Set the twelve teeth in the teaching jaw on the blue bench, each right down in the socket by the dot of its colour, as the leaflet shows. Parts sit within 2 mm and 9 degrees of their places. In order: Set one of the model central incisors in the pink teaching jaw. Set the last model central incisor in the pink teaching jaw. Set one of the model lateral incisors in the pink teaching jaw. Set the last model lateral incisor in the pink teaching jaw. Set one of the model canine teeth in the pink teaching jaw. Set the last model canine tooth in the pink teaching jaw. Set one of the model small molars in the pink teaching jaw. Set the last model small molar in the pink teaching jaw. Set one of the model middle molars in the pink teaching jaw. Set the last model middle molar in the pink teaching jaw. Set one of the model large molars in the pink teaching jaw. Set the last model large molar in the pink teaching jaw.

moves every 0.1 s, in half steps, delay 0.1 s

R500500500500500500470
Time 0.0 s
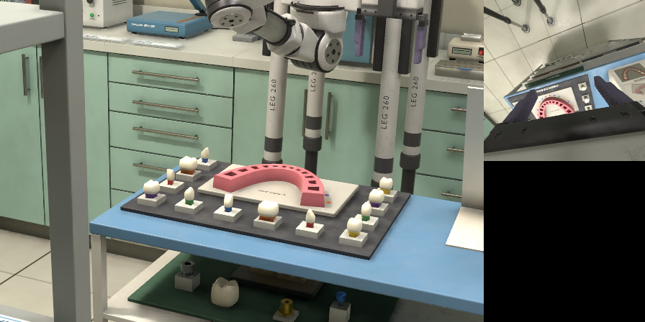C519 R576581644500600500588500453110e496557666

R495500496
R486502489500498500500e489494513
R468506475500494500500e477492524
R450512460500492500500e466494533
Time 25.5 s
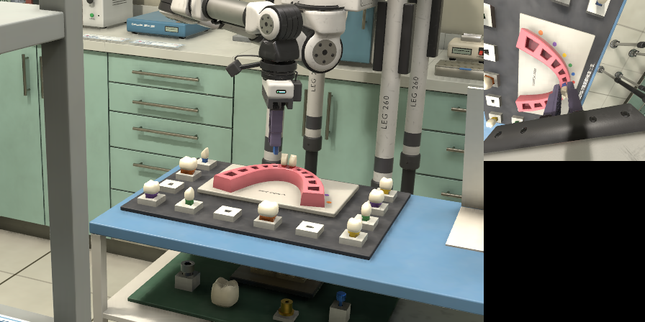C519 R521621622500600501492499600013e471562696

R498532499
R500528500
R500524500
R500520500
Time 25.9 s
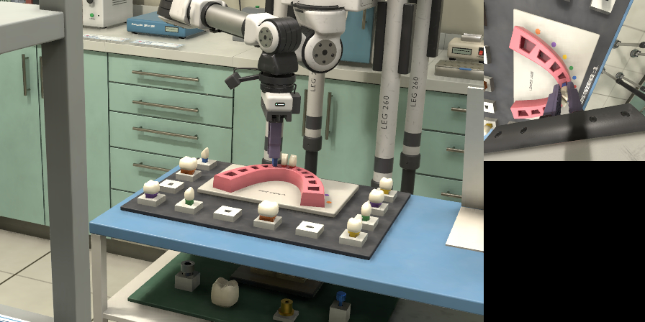C519 R521627622500600501492499600013e470564696

R500516500
R500512500
hold
hold
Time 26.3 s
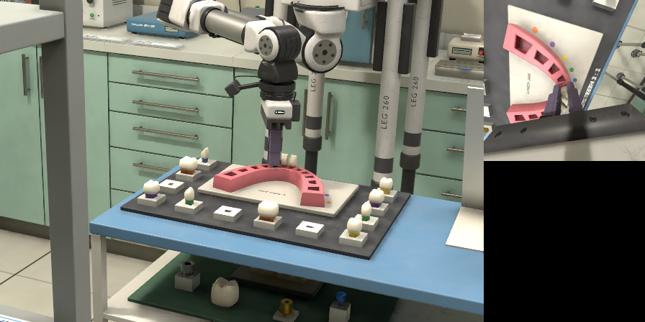C519 R521630622500600501492499600013e470566695

R500502500500498500515
R500502500500498500511
hold
hold
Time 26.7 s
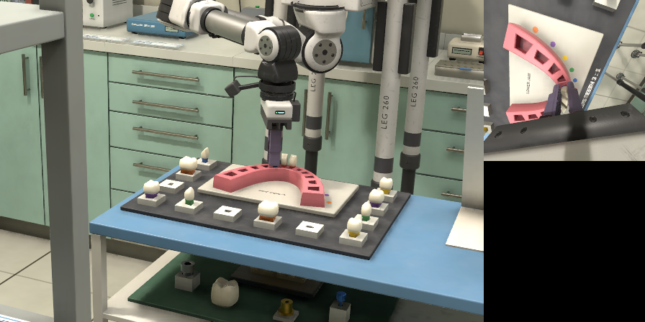C519 R521630622500600501491499600014e470566695

hold
hold
hold
hold
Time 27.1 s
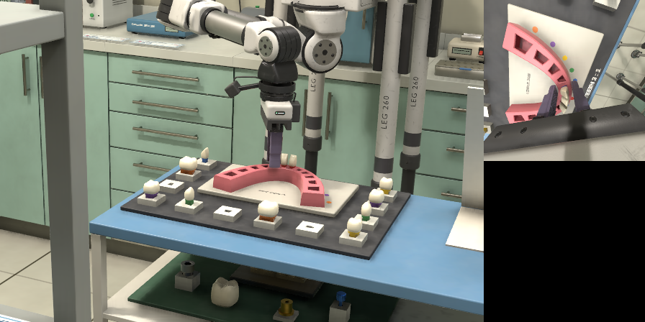C519 R521630622500600501491499600024e469566695

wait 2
R500488500
R500476500
R497462501500498500500
R491458505500492500508
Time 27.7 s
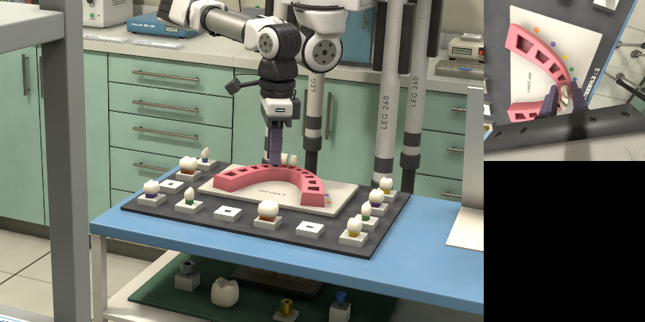C519 R521628622500600501491499600024e470565696

R474468516500478500500
R457482528500462500500
R434492544500442500500
R416498553500426500500
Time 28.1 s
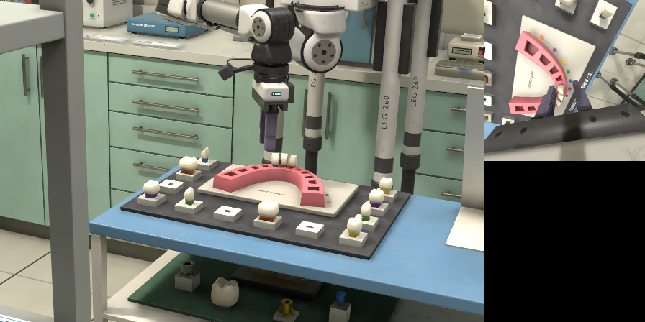C519 R515621626500600500472500596032e467564704

R404506560500414500500
R403512562500412500500e470554590
R412518557500420500500e478550582
R427522549500432500500
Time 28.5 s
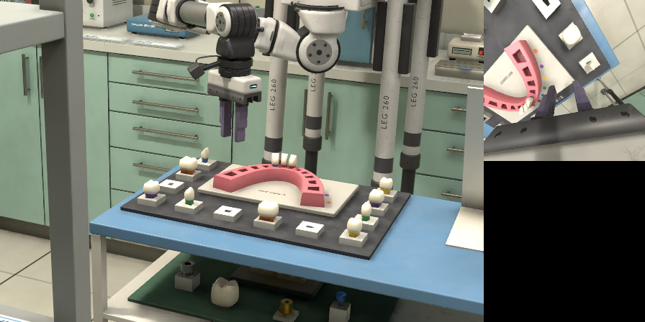C519 R496622637500600500424501565032e461574722

R450522534500452500500
R468516520502470501500
R485508508502486501500
R494502504
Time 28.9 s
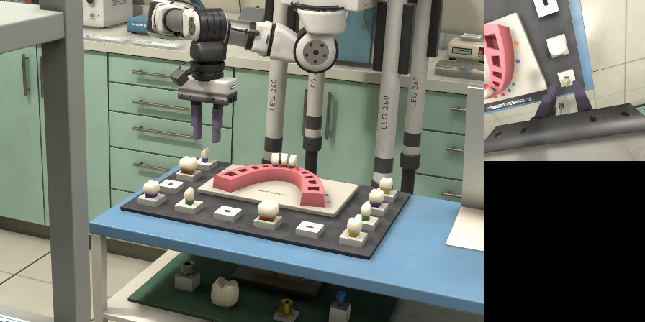C519 R487626643501600500409501540032e460577729

hold
hold
hold
R501514498
R499528497
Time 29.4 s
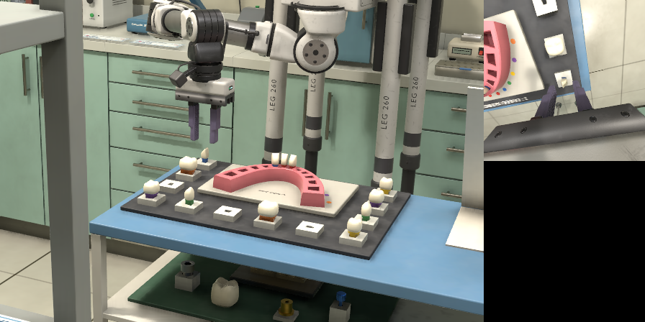C519 R486626644500600500408500539032e460578729

R499536497
R500536500
R502530501
R500522500
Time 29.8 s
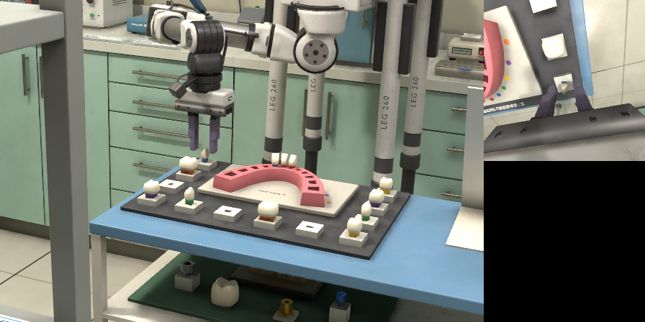C519 R486632644501600500408500539032e459580729

hold
R500504500
hold
R500500500500500500477
hold
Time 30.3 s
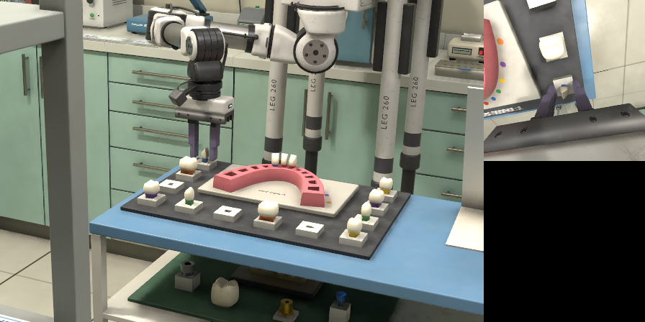C519 R487635644500600500408500539032e459582729

hold
hold
hold
hold
hold
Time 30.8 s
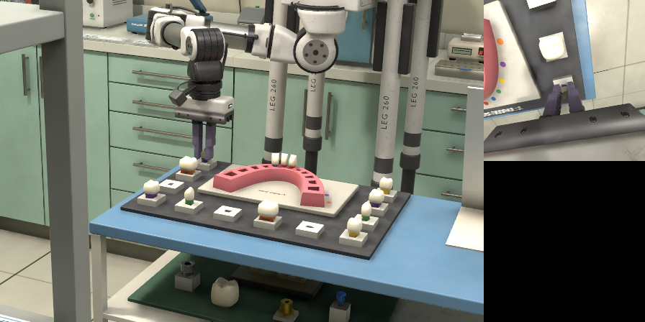C519 R487635644501600500408500539013e459582729

hold
R500500500500500500495
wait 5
R500484500
R503464499500498500500
R512440495500494500500
R524426487500486500500
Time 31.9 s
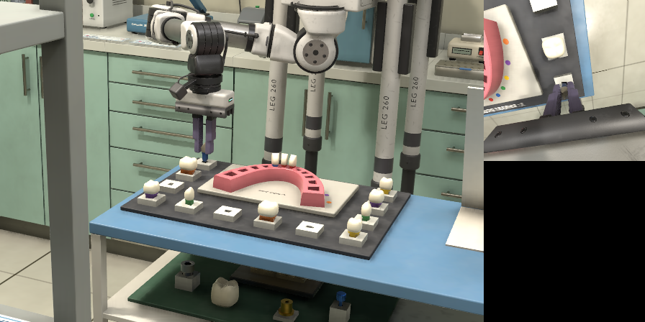C519 R487631643500600500407500538013e459580729

R546422474500472500500
R569432460500458500500
R591456446500446500500
R604480437500436500500e520494394
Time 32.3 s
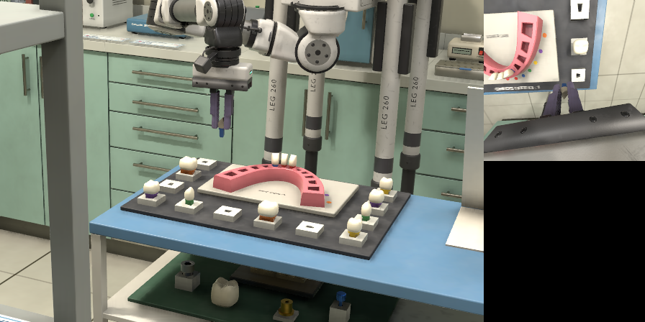C519 R497616637500600500401500517013e461573721

R613494433500432500500e528504384
R615500434500430500500e537504384
R608504439500432500500e540504395
R595508446498436499500e541510407
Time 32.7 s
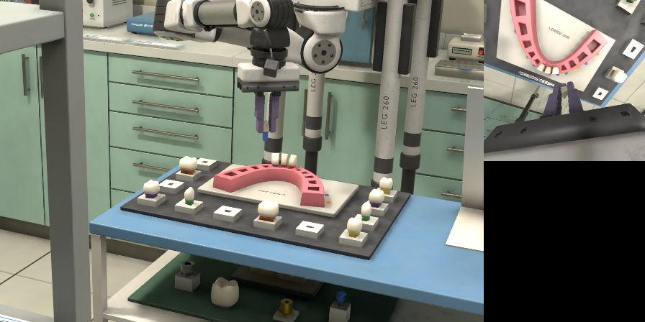C519 R522615623500600501407500464013e469572693

R572514457498448499500
R551518469498460499500
R528516485500474500500
R512512495500486500500
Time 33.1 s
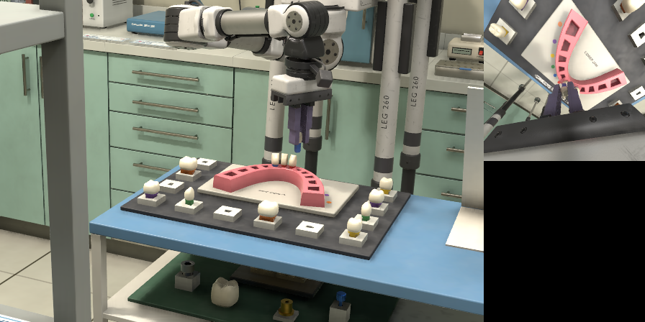C519 R533618616500600500421500439013e474574683

R501506498
hold
hold
hold
R500510500
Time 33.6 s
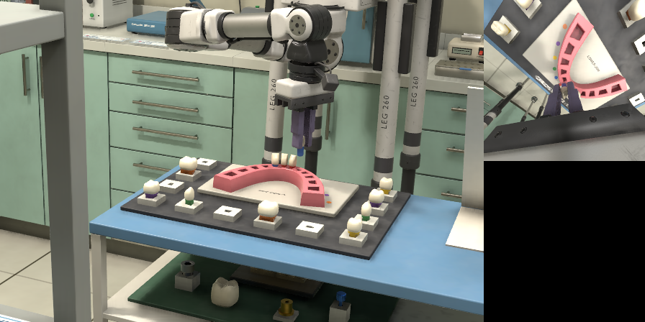C519 R534619616500600500423500436013e474575682

R500518500
R500528500
R500532500
R500532500
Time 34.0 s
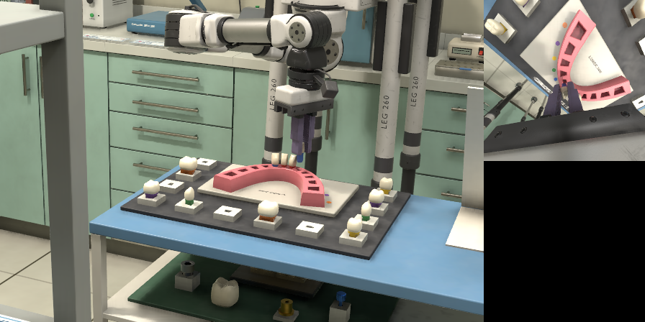C519 R534623616500600500423500436013e474576682

R500528500
R500522500
R500520500
R500516500
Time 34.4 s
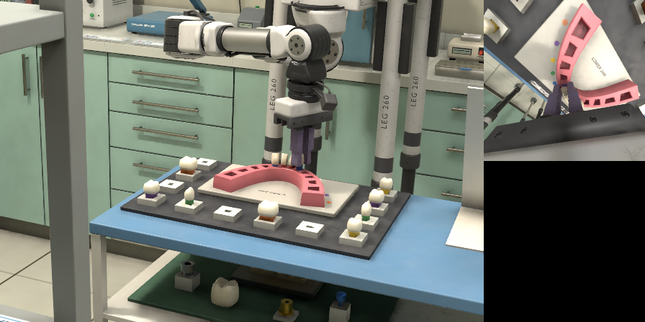C519 R534628616500600500423500436013e473579682

R500512500
hold
hold
R500502500500500500515
R500502500500500500511
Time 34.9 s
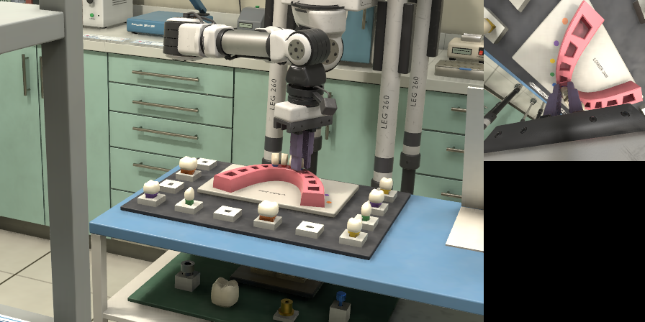C519 R534630616500600500423500436013e473580682

hold
hold
hold
hold
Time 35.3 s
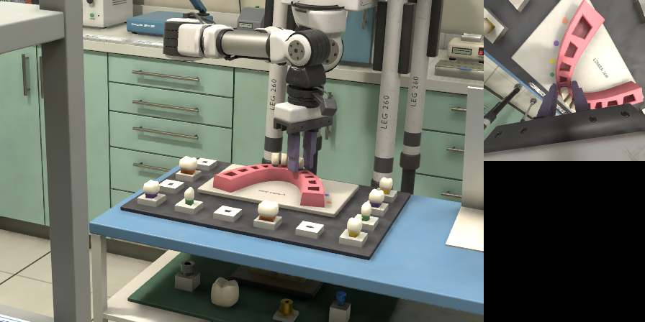C519 R534630616500600500423500436024e473580682

hold
hold
R500488500
R500476500
R500464500
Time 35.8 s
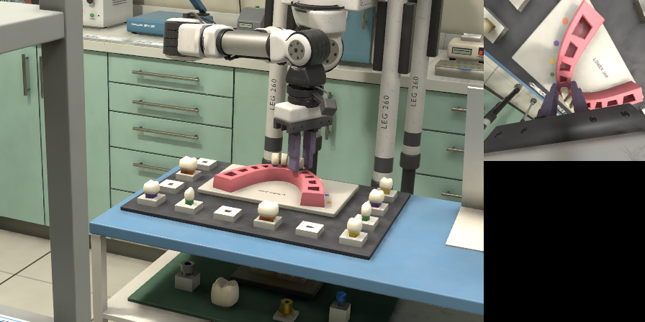C519 R534629616500600500423500436024e473579682

R498460499500502500510
R487466491500508500500
R470480483500516500500
R448492470500530500500
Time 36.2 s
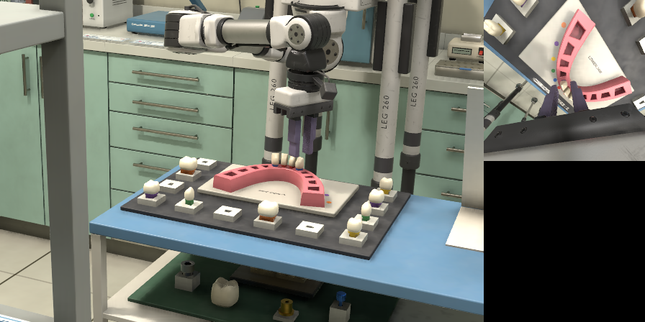C519 R533622615500600500422500438025e474576682

R429498459500542500500
R412500448500552500500
R404502442500558500500
R398500439500562500500
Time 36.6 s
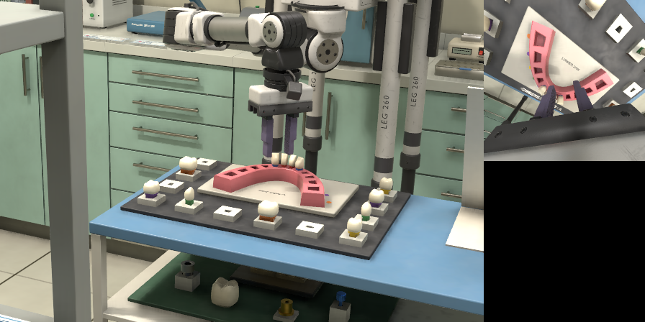C519 R517621606500600500406500466034e473575683

R398502439500562500500
R397504438497562501500e511506481
R400510440499560502500e517514470
R411518445499554502500e519512469
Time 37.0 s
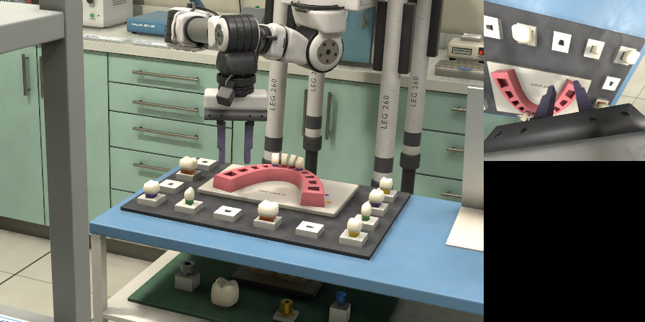C519 R499622595501600501400501503034e475575681

R426522455499546502500
R447522467499532502500
R468516480499520502500
R486510489
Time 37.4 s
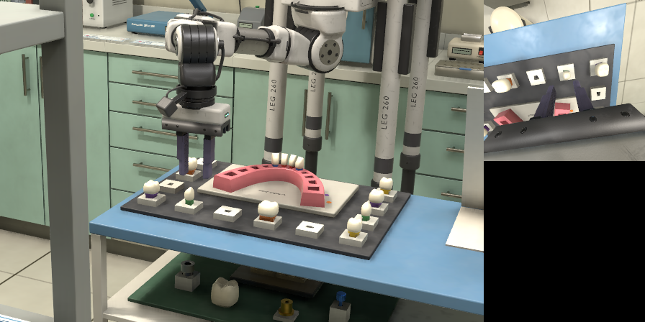C519 R483626586500600501407500536034e479578675

hold
hold
hold
hold
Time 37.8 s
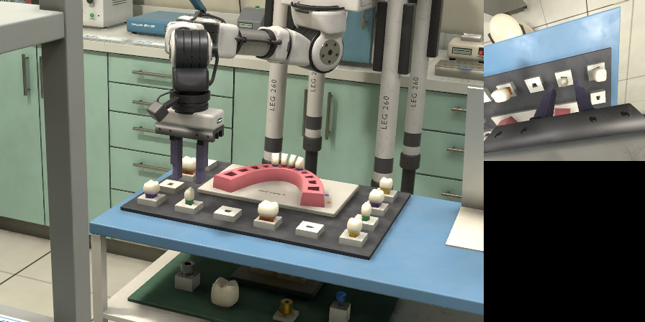C519 R482627585500600500408499538034e479578674

R500512500498500499500
R498526499
R498536499
R501534498
R500528500
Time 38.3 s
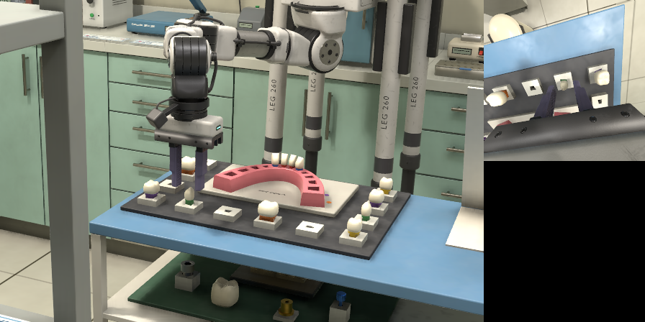C519 R481631585500600500408500538034e478580675

R500520500
R500510500
hold
hold
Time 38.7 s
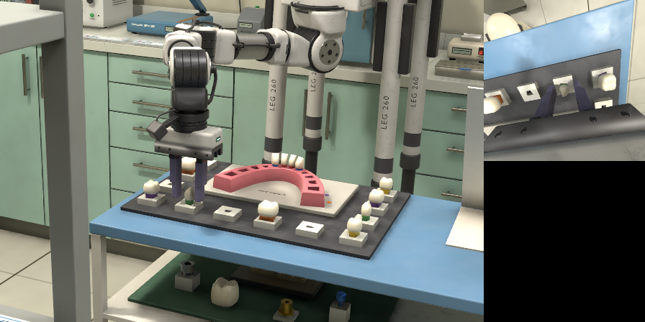C519 R482635585500600500408500538034e478582675

R500500500500502500476
hold
R500500500500500500500
hold
hold
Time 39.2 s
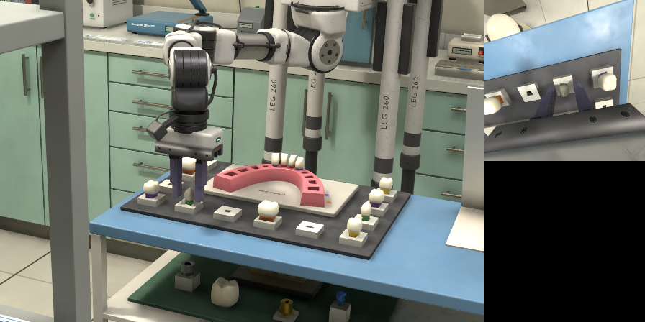C519 R482635585500600500408500539020e478582675

hold
hold
R500500500500500500494
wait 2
R500484500
R502464501
R513440506500496500500
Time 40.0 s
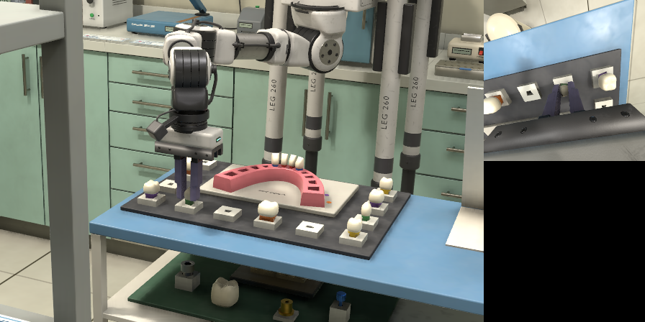C519 R482633585500600500408500539015e478581675

R527426513500488500500
R551422527500478500500
R576430540501468498500
R603454553501458498500
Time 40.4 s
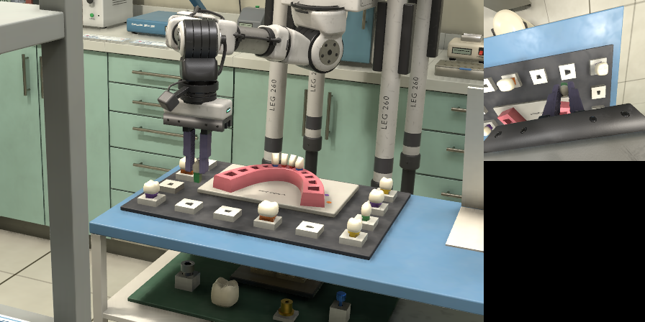C519 R487621587500600499405500531015e478575677

R622478560501452498500
R630494566502448501500
R630500566503446499500
R622506564501448498500
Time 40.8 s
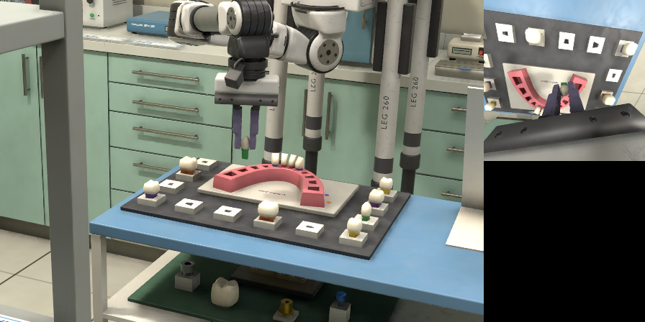C519 R510614599500600499400500500015e476571681

R611510556502450496500e503514490
R585514544501458498500e504518487
R561518530501468498500
R532518516501480498500
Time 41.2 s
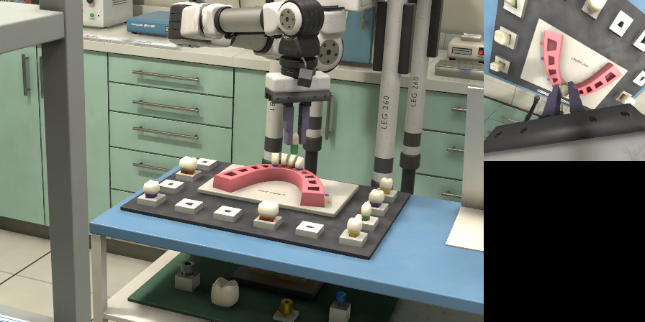C519 R531616610500600500406500467015e476573680

R514514507501488498500
R504508502500496500500
hold
hold
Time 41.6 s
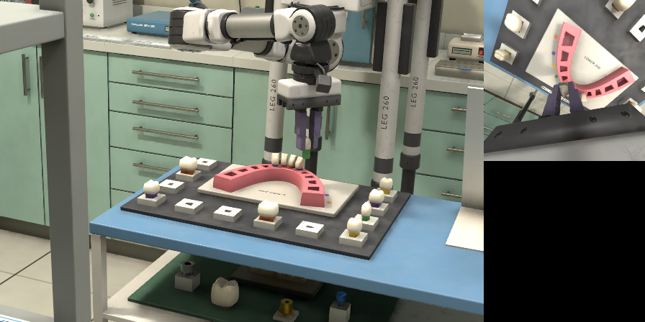C519 R536619612501600500409501458015e476574679

hold
R499508497
R499516497
R501526498
R500532500
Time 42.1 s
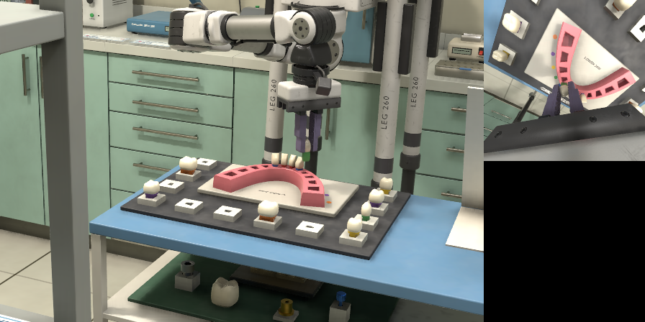C519 R536621612501600500409501458015e476576679

R500532500
R498528499
R500522500
R500520500
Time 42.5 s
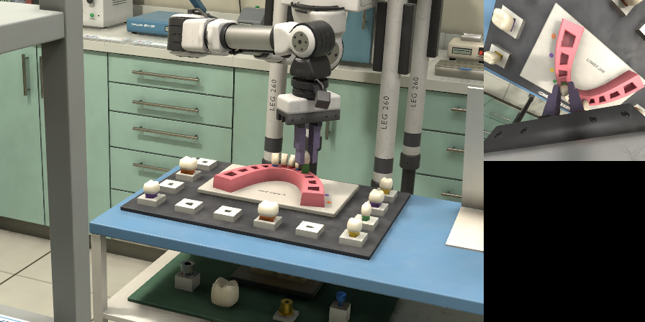C519 R536626612501600500409501458015e476578679

R500518500
R498512499
R498506499
hold
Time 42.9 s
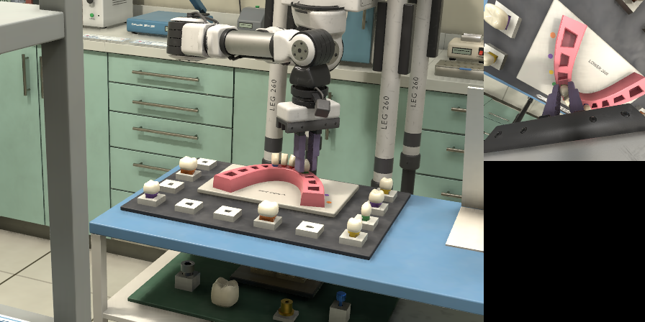C519 R536630612501600500409501457015e475580679

hold
R498502499500500500515
R498502499500500500511
hold
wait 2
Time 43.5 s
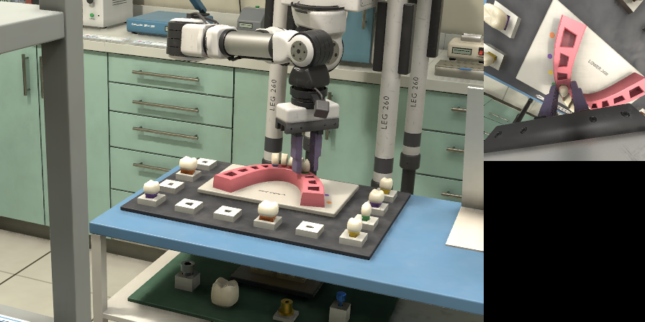C519 R535630612501600500409501458030e475580679

hold
hold
hold
R502488501
R503474499
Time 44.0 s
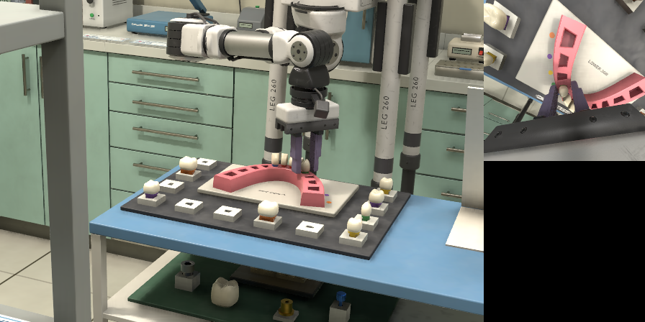C519 R536630612501600500409501458026e475580679

R507462490
R512460479500500500508
R525468459
R536480440500498500500
